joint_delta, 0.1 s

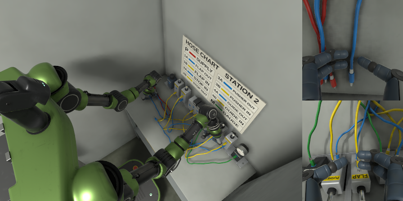R joints -12 31 70 -41 -104 -86, 648 -172 150, 4 0 -100, 0 100 0, 18, tips 0 -18 130, 12 16 131, -12 17 131. L joints 15 28 51 -14 -113 -23, 543 367 5, 5 0 -100, -99 11 -5, 17, tips 0 17 130, 12 -17 131, -12 -16 131. Torso joints 728. Base. Camera 212 -380 1277, 22 48 -85, 83 -54 -10

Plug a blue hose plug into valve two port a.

R500500499500500500499t500500500i500500500m500500500 L500507476501517505499t500500500i500500500m500500500 B500500500
